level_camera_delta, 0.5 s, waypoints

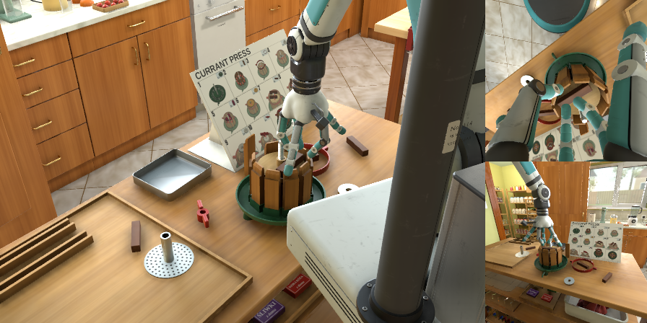R 119 642 997, -1 100 -1, -77 0 64, 26, tips 0 -21 146, 111 -36 131, 12 17 147, -12 17 147, -108 -35 133. Base. Camera 847, -2 56 83, 100 3 0

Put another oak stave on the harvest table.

R504511503501497499499t500500500i501500498m500500500r500500500l496499495 B500500500
